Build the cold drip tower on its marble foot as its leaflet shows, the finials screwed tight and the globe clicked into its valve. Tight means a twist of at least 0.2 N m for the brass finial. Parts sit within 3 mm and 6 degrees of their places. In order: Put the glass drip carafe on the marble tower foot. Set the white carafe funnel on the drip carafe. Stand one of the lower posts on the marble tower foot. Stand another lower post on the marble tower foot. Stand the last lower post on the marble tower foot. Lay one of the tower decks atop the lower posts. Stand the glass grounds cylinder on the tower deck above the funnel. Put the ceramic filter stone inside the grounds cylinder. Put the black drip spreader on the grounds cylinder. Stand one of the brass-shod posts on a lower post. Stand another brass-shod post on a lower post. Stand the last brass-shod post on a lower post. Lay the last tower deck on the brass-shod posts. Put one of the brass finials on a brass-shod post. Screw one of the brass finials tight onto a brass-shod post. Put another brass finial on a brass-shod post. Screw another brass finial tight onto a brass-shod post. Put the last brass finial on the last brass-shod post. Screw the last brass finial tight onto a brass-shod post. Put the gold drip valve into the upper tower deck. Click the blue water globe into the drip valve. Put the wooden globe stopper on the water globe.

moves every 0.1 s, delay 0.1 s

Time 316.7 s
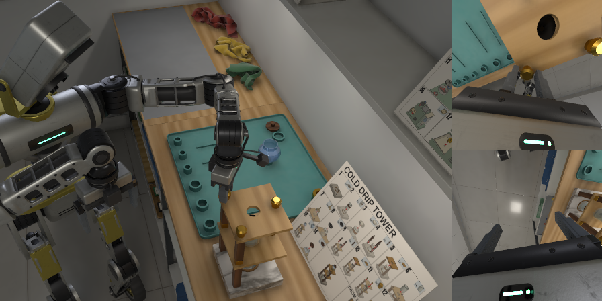C544 R439711417500600500578500563110e377681389 L506730451501600501466501406034e500696519

hold
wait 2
L500501501
L500503501
L500504500500508500500
L500505500500521500500
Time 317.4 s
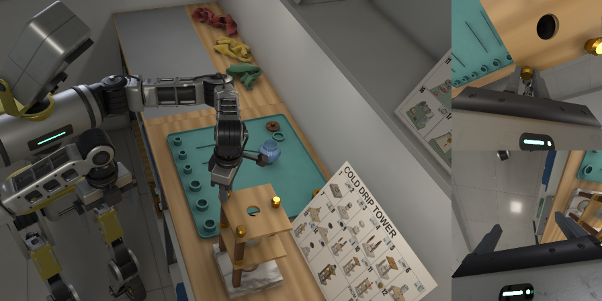C544 R439711417500600500578500563110e377681389 L506730451501600500465501406025e500696520

L500505500501532501500
L500504500501537501500
L500504500500537500500e500498502
L500503500500536500500
L500503500500529500500
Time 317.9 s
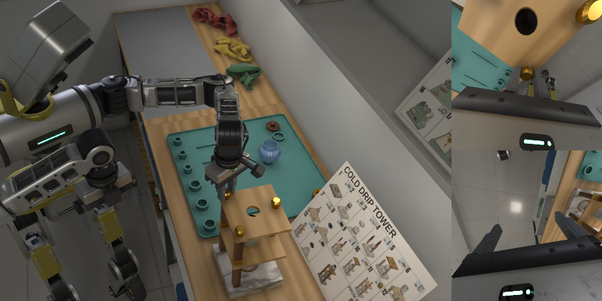C544 R439711417500600500578500563110e377681389 L506730451501600500416501446025e500696520

L500503499500515500500
hold
hold
L500500500500500500500
hold
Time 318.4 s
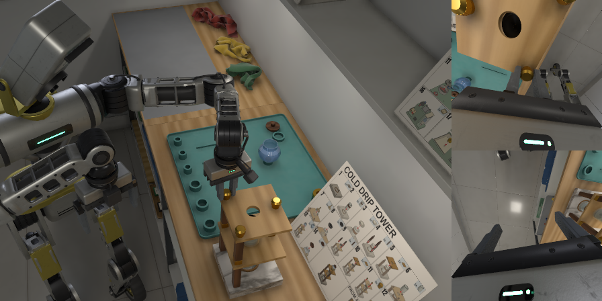C544 R439712417500600500578500563110e377681389 L506730451501600500411500455025e500696520

hold
hold
L500500500500501500515
L500500500500501500511
hold
L500500500500500500500
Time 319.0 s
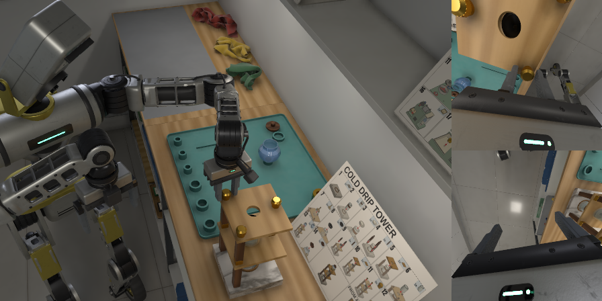C544 R439711417500600500578500563110e377681389 L506730451501600500410500456036e500696520

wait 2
L500492500500501500500
L501482501
L505474506499497499500e498484504
L512474514497493498500e498485513
L523490526496489497500e498497528
